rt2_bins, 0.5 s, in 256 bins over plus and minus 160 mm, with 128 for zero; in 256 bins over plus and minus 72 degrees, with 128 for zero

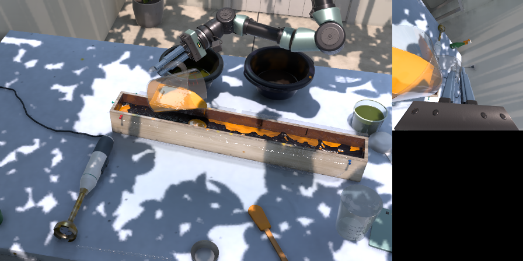R 373 -351 255, 69 -66 -30, -4 -45 89, 10. Camera 1489 -66 1143, -70 -11 -70, -17 98 1

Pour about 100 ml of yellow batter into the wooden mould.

0 129 133 128 128 128 128 255
